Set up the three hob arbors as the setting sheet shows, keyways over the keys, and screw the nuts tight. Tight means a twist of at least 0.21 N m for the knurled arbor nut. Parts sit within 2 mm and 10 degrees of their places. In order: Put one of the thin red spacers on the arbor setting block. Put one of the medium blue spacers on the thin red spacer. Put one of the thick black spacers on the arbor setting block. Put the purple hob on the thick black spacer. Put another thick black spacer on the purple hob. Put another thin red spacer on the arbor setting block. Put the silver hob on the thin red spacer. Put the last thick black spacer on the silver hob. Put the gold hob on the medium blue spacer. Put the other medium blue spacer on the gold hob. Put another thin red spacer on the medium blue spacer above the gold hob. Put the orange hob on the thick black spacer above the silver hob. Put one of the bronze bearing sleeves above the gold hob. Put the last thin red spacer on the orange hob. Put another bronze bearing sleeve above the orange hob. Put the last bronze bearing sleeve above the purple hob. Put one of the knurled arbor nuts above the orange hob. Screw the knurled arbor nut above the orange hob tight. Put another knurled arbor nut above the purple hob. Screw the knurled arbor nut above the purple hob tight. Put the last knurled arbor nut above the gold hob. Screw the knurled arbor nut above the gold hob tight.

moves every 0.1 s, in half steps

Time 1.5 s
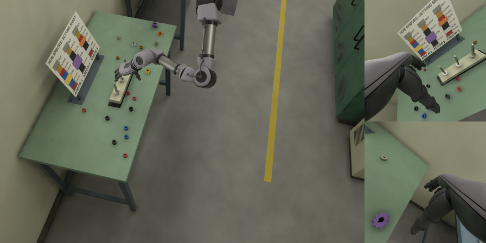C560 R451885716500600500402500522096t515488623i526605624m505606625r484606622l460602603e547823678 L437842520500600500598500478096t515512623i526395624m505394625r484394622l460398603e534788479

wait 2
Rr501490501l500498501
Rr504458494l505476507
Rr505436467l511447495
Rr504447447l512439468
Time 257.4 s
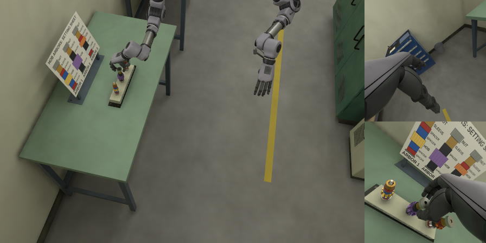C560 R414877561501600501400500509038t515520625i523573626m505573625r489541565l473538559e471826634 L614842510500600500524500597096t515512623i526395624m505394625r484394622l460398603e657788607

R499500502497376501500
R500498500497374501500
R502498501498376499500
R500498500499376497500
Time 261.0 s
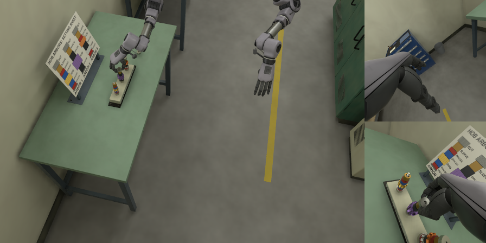C560 R414877561501600499404501472022t515528625i522565626m505565625r488543556l472540551e469826644 L614842510500600500524500597096t515512623i526395624m505394625r484394622l460398603e657788607

R498500499501614503500
R498500499502614501500
R498498499504604501500
R500498500504588501500
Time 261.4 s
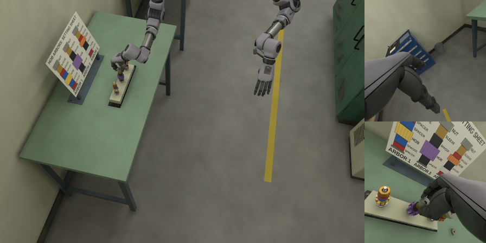C560 R414877561500600499413501549022t514528625i522565626m505565625r488543556l472541551e470825624 L614842510500600500524500597096t515512623i526395624m505394625r484394622l460398603e657788607

R499498502502560501500t502510498i500495499m500496499
R499498502502530501500t500502500i500499500m500499500
Rt500499500i500501500m500501500
R500500500
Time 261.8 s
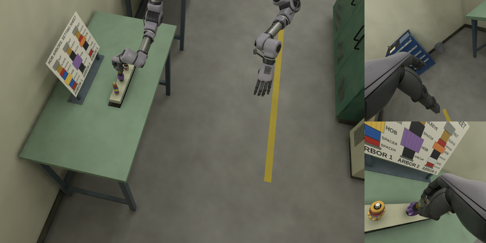C560 R414877561499600500430500571024t514526625i522566626m505566625r488543556l472541551e468824617 L614842510500600500524500597096t515512623i526395624m505394625r484394622l460398603e657788607

Rt500499500i500501500
Ri500501500m500501500
Rt500496500i500504500m500504500
Rt501494499i501507499m500507500r500498504l500498503
Rt501495499i501505499r500499505l500499504
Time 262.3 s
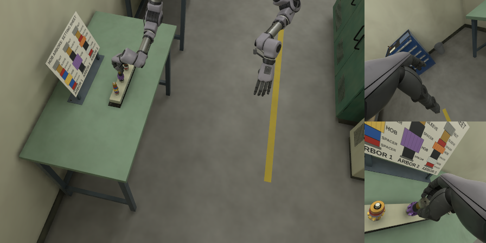C560 R414877561499600500430500571032t514523625i523570626m505570625r488542556l472540551e468823616 L614842510500600500524500597096t515512623i526395624m505394625r484394622l460398603e657788607

R499500502t501498500i500503500m500503500r500500506l500499504
Rr500499506l500499505
hold
Rr500498504l500499504
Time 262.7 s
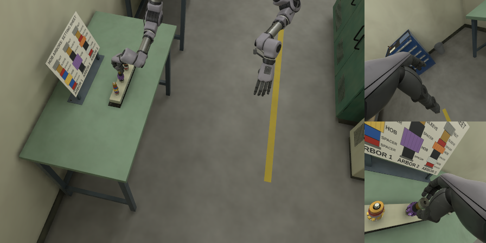C560 R414877561499600500429500571037t515520625i523573626m505573625r489541564l473538558e468823617 L614842510500600500524500597096t515512623i526395624m505394625r484394622l460398603e657788607

Rl500499502
R500500500500498500500r500500501
R500500500500478500500
R502500501501450498500
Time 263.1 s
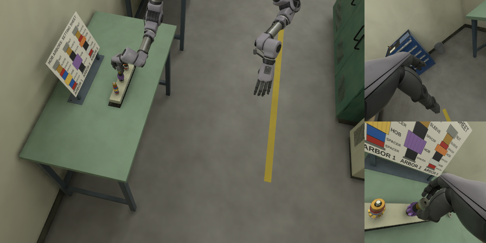C560 R414877561500600500422500563037t515521625i523573626m505573625r489540566l473537560e468824618 L614842510500600500524500597096t515512623i526395624m505394625r484394622l460398603e657788607

R502502501501418498500
R500500500500394500500
R502500501499380502500
R502500501498378499500
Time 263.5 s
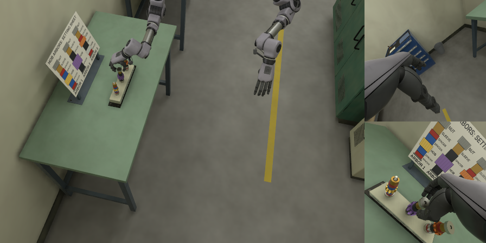C560 R415877561500600501400500492037t515521625i523573626m505573625r489540566l473537560e471826635 L614842510500600500524500597096t515512623i526395624m505394625r484394622l460398603e657788607

R500500500498374499500
R499498502498376499500
R502498501498374499500
R500498500498376499500
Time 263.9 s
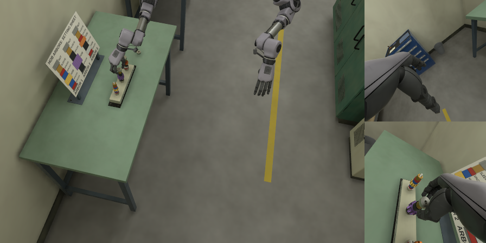C560 R415877561499600502444501417037t515521625i523573626m505573625r489540566l473537560e460823655 L614842510500600500524500597096t515512623i526395624m505394625r484394622l460398603e657788607

R500498500497378497500
R499498502499380497500
R500498500499380497500
R500498500499382496500
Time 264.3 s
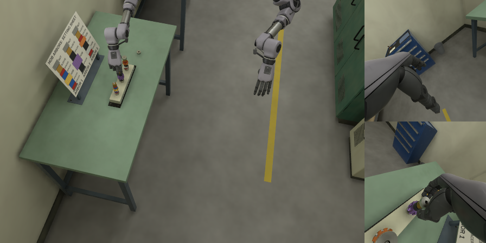C560 R415878562498600501527501404037t515521625i523573626m505573625r489540566l473537560e437814659 L614842510500600500524500597096t515512623i526395624m505394625r484394622l460398603e657788607

R498496499499382496500
R498496499501380496500
R501498498501378496500
R501498498501374496500t500502500i500498500
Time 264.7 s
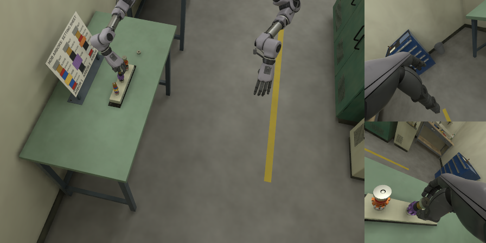C560 R414878562499600499591501458037t515521625i523573626m505573625r489540566l473537560e428811642 L614842510500600500524500597096t515512623i526395624m505394625r484394622l460398603e657788607

R501496498501388496500t500505500i500495500m500497501
R503496499503412499500t500508500i499492500m500493501
R502498501504440499500t500506500m500490500
R502498501504472499500t500505500i499494500m500494500
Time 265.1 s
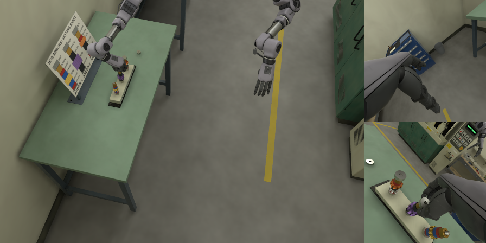C560 R414877562500600499599500512025t515526625i522566626m505566626r489540566l473537560e432812622 L614842510500600500524500597096t515512623i526395624m505394625r484394622l460398603e657788607

Rt500502499i500497499m500497499
Rt500508498i500495499m500497499r500500499l500500499
R501500498500516500500t501515496i500494498m500495497r500500497l500500497
R501500498500540500500t501519495i499492498m500493497
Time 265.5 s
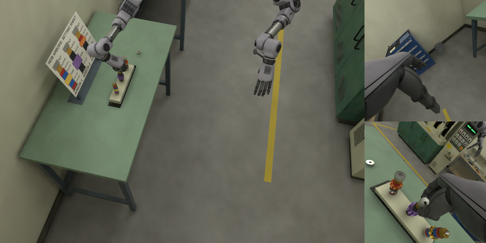C560 R414877562500600500600500505023t515526625i522565626m505565625r489540564l473537558e432812621 L614842510500600500524500597096t515512623i526395624m505394625r484394622l460398603e657788607

R500500500500570500500r500500497
R501500498500592500500r500500497l500500498
R500500500498606499500m500492497l500500498
R500500500498610499500i499491497r500500497l500500498
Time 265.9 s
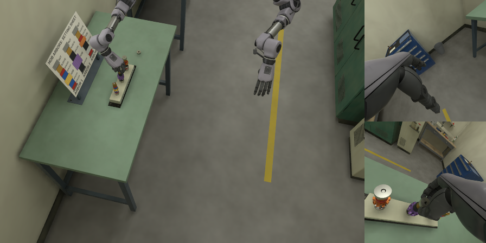C560 R415877562500600501582501442022t515527624i522565626m505565625r489540561l473537555e428811640 L614842510500600500524500597096t515512623i526395624m505394625r484394622l460398603e657788607

R500500500497614501500r500501497l500500498
R501500498497612501500
R500500500497612501500r500501497l500501498
R498500499497610501500
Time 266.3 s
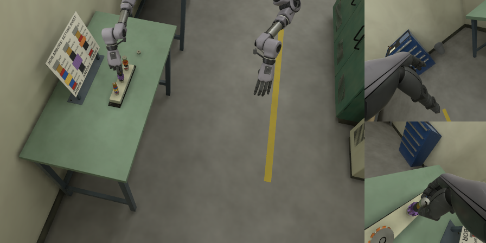C560 R415877561501600501514501401022t514527624i522564625m505565625r488541557l473538553e434812658 L614842510500600500524500597096t515512623i526395624m505394625r484394622l460398603e657788607

R498500499497610501500
R498500499499610504500t503517495i499492498r500501499l500501499
R497500501501612504500
R497500501501612503500
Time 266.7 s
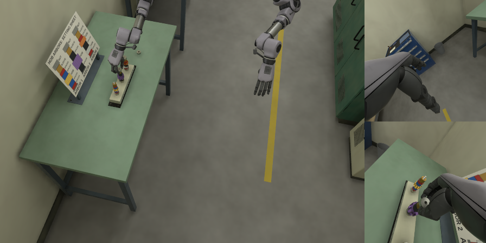C560 R415877561501600499439500421022t515528624i522565626m505565625r488542556l473539552e454821658 L614842510500600500524500597096t515512623i526395624m505394625r484394622l460398603e657788607

R497500501501614503500r500501500l500501499
R497500501503612503500
R499500502503614503500
R499500502503612503500
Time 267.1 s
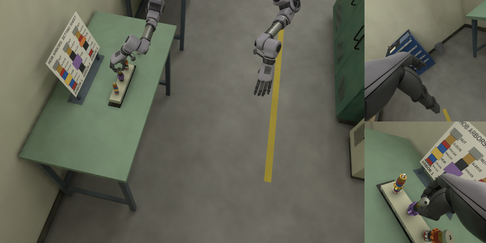C560 R414877561501600498401500489022t515528624i522565626m505565625r488543556l472540551e470826643 L614842510500600500524500597096t515512623i526395624m505394625r484394622l460398603e657788607

R499500502504612501500
R499500502504612499500
R501500503502600501500
R501498503504578501500t502516496m500492497
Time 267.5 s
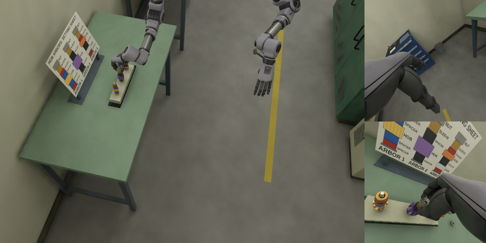C560 R414877561499600498419500559022t515528624i522565626m505565625r488543556l472540551e470825623 L614842510500600500524500597096t515512623i526395624m505394625r484394622l460398603e657788607

R501498503504550499500t501507499i500496499m500496499
R501500503503522499500t499500500i500499500m500499500
R501500503t500499500i500501500m500501500
hold
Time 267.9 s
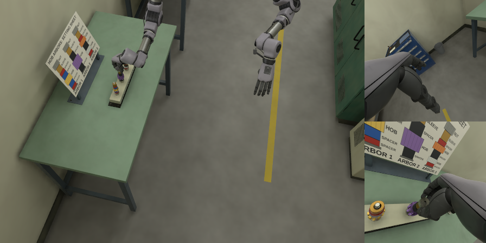C560 R414877561500600500429500571026t516525625i522567626m505566626r488543556l472540551e468823617 L614842510500600500524500597096t515512623i526395624m505394625r484394622l460398603e657788607

Rt500500499i500501500m500501500
Rt500499500i500502500m500502500
Rt499495500i501506500m500505500r500500501l500500501
R500500500500498500500t499494500i501507500m500506500r500498505l500499504
R500500500500476500500t499496500i500505500r500499505
R500500500500448500500t500499500r500499505l500499505
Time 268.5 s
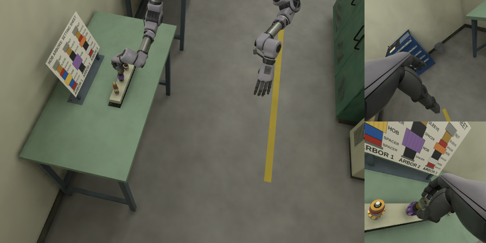C560 R414877561500600500425500566038t515520625i523573626m505572626r488541560l473539554e468824618 L614842510500600500524500597096t515512623i526395624m505394625r484394622l460398603e657788607

R502500501500416500500r500499505l500499504
R500500500500392500500i500499500l500499504
R501500503500378500500r500499503
R499500502498374499500r500499502
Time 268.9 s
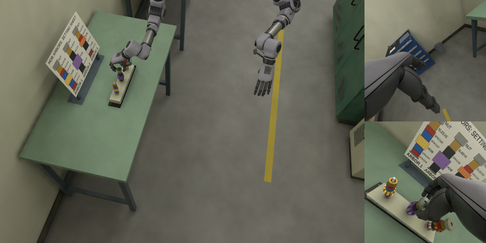C560 R414878561500600501400500501037t515520625i523573626m505573626r489540565l473538559e471826636 L614842510500600500524500597096t515512623i526395624m505394625r484394622l460398603e657788607

R500498500498376499500
R500498500498374499500r500500501
R500498500498378499500
R500498500496376499500
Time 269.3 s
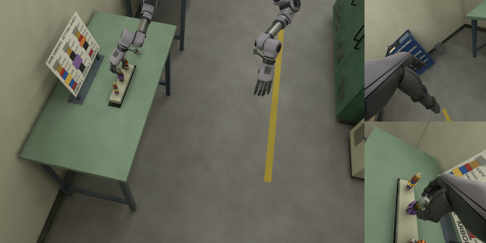C560 R415878561500600502437501423037t515521625i523573626m505573626r489540566l473538559e459823656 L614842510500600500524500597096t515512623i526395624m505394625r484394622l460398603e657788607

R500498500497378497500
R500498500499380497500
R500498500499384497500
R500498500499384497500
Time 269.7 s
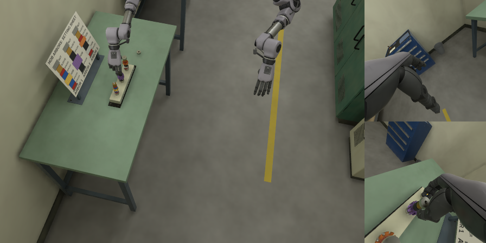C560 R415878562499600501518501402037t515521625i523573626m505573626r489540566l473538559e436813659 L614842510500600500524500597096t515512623i526395624m505394625r484394622l460398603e657788607

R498496499499380496500
R499496497501378496500
R501496498501378496500
R503498499501376496500t500501500i500497500m500499500
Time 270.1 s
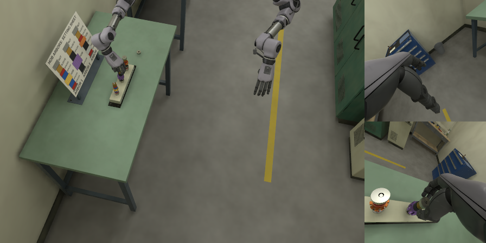C560 R414878562498600500587501450037t515521625i523573626m505573626r489540566l473538559e428811641 L614842510500600500524500597096t515512623i526395624m505394625r484394622l460398603e657788607

R500496500501392496500t500505500i499494500m500495500
R501496498503414499500t500508500i499493500m500492500
R500498500503446499500t500511500i499493500m500494500
R503498499503476499500t500505500i499494500m500494500
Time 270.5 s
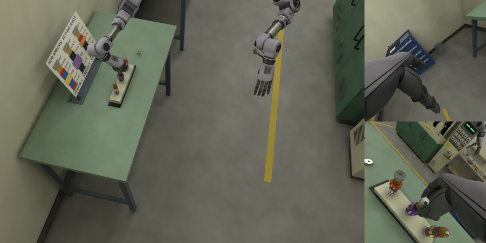C560 R414877562500600499599500510025t515526625i522566626m505566626r489540566l473538559e432812621 L614842510500600500524500597096t515512623i526395624m505394625r484394622l460398603e657788607

Rt500503499i500497499m500499499
R502500501502502501500t500508497i500494498m500495498r500500498l500500499
R500500500502520501500t501515495i499493497m500494497r500500497l500500497
R500500500500542500500t501517495i499492497m500493497
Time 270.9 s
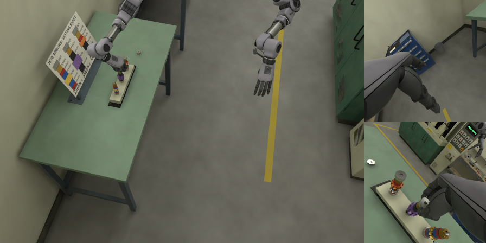C560 R415877562500600500600500507023t515526624i522564625m505565625r489540565l473538558e432812622 L614842510500600500524500597096t515512623i526395624m505394625r484394622l460398603e657788607

R500500500500570500500t501517495r500500497
R501500498500594500500i499492498r500500497l500500498
R500500500498608499500m500493498l500500498
R500498500498612499500t502516496r500500497l500500498
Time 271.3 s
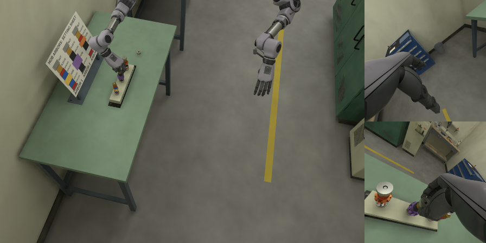C560 R415878562500600501586501449022t514528624i522564625m505565625r489540561l473538555e428811640 L614842510500600500524500597096t515512623i526395624m505394625r484394622l460398603e657788607

R500498500498612499500i499491498l500501498
R501500498497610501500
R501500498497614501500t503515496m500492497r500501497l500501498
R500500500497614501500
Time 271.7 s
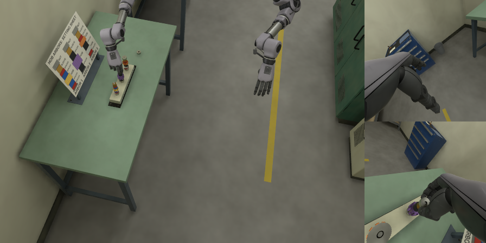C560 R415878561501600501523501403022t514528624i522564626m505565625r489540559l473539553e434812658 L614842510500600500524500597096t515512623i526395624m505394625r484394622l460398603e657788607

R500500500497612501500
R500500500499612502500r500501499l500501499
R500500500501612503500
R500500500501612503500
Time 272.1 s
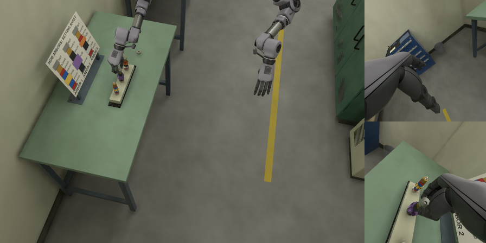C560 R415878561502600500446501416022t515528624i522564626m505565625r488542556l472540552e455821658 L614842510500600500524500597096t515512623i526395624m505394625r484394622l460398603e657788607

R499500502501612504500
R499500502501614503500
R499500502503612503500
R499500502504612501500
